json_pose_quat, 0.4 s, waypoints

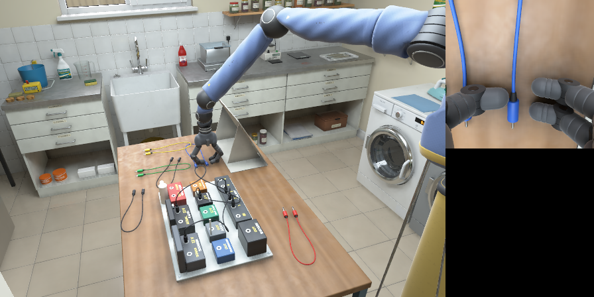R 332 -1036 1, 0 0 -100, -93 38 0, 23, tips 0 -24 158, 15 22 159, -15 22 159. Base. Camera 1113 111 871, -53 -69 -50, -78 62 -3
{"arm": {"position": [0.332, -1.036, 0.001], "rotation": [0.000, -0.557, 0.830, -0.001], "gripper": 0.023, "thumb": [0.000, -0.024, 0.158], "index": [0.015, 0.022, 0.159], "middle": [-0.015, 0.022, 0.159]}, "base": [0.000, 0.000, 0.000]}

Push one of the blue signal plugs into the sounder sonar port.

{"arm": {"position": [0.329, -1.035, -0.001], "rotation": [-0.001, -0.557, 0.830, 0.001], "gripper": 0.029, "thumb": [0.000, -0.026, 0.161], "index": [0.015, 0.025, 0.162], "middle": [-0.015, 0.025, 0.162]}}
